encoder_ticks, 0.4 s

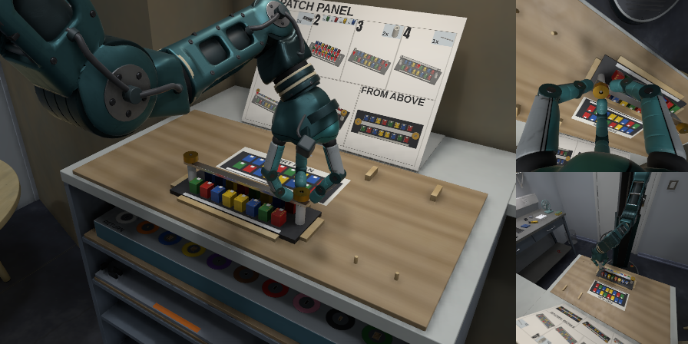R joints 31 26 72 -40 -94 -97, 426 -291 79, 0 0 -100, 47 88 0, 29, tips 0 -24 151, 19 11 150, -19 11 151. Torso joints 827. Base. Camera -178 -289 464, 86 9 -51, 10 -99 0
2402,2339,2871,1594,977,940,29,0,-24,151,19,11,150,-19,11,151,827,0,0,2048

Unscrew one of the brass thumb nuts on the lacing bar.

2423,2461,2655,1666,763,1375,34,0,-26,152,23,13,152,-22,13,152,827,0,0,2048
